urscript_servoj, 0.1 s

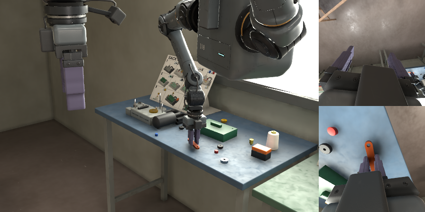R joints -17 82 -87 122 18 -38 -12, -26 -373 848, 0 0 -100, 100 2 0, 17. L joints 139 35 -139 78 -84 40 118, 541 374 1353, 0 0 -100, 0 -100 0, 94. Torso joints 581. Base. Camera 587 1011 1550, -29 -90 -33, -95 31 1
servoj([-0.2968, 1.4323, -1.5119, 2.1259, 0.3060, -0.6702, -0.2179]) # right
rq_move(209) # right
servoj([2.4213, 0.6141, -2.4247, 1.3675, -1.4603, 0.7006, 2.0657]) # left
rq_move(0) # left
set_torso([0.581])
set_base([0.000, 0.000, 0.0000])

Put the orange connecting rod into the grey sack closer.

servoj([-0.3169, 1.5043, -1.5236, 2.2166, 0.3505, -0.6823, -0.2459]) # right
rq_move(255) # right
set_base([0.000, 0.000, -0.0003])
